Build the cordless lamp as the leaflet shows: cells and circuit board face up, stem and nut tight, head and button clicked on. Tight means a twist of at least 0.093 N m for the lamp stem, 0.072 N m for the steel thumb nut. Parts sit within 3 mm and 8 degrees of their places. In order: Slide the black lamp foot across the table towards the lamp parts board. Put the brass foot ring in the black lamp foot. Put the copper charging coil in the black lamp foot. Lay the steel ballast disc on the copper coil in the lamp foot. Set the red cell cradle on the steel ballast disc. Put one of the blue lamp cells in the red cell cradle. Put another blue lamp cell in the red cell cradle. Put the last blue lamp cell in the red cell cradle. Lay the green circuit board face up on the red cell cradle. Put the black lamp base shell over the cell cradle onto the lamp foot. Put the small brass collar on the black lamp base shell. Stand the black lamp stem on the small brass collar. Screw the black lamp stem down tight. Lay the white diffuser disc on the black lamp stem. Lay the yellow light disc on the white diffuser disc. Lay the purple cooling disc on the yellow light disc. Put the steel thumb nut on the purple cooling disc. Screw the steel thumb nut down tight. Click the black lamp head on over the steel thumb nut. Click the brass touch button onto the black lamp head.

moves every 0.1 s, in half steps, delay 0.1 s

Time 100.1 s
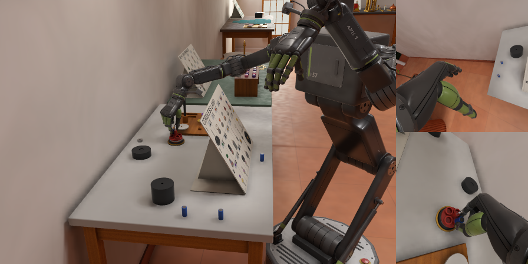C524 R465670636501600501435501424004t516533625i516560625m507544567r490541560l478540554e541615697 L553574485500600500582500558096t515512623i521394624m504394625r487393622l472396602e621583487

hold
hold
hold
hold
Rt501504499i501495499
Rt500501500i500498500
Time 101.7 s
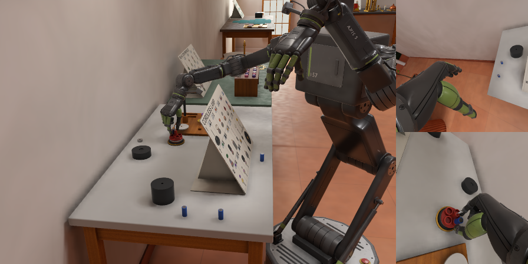C524 R465668635501600501435501424015t515526624i515567625m506544571r490541564l478540557e541614698 L552574486500600500582500558096t515512623i521394624m504394625r487393622l472396602e621583487

R518398495500496500500m500500502r500499501
R531390485500490500500l501500501
R537394477500488500500m500499501l501499501
R539394475500488500500m500499501
R539394475500486500500
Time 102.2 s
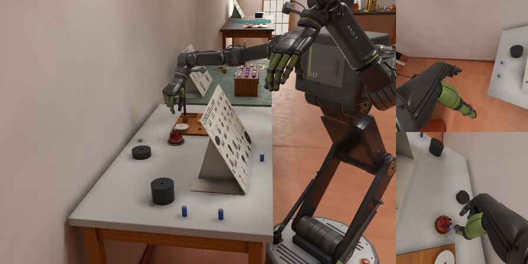C524 R471640632500600501441501420014t515526624i515567626m506544573r490540566l479539559e539602702 L553574485500600500582500558096t515512623i521394624m504394625r487393622l472396602e621583487

R541394476498486498500
R543394476498486498500
R543394478500486500500
R545396476500486500500
R553404468500486498500
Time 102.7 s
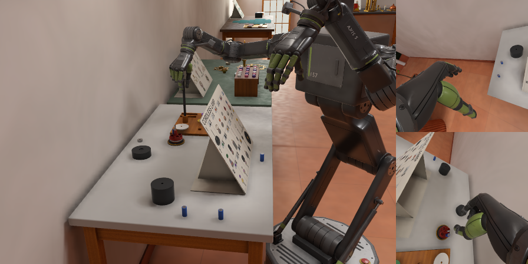C524 R480615626500600500450500413014t515527624i515567626m506543574r490540566l479539559e535598699 L553574485500600500582500558096t515512623i521394624m504394625r487393622l472396602e621583487

R563416462500486498500t500498500i500502500
R580442455500486500500
R592464449500486500500
R596482446500486500500
R596492444500486500500
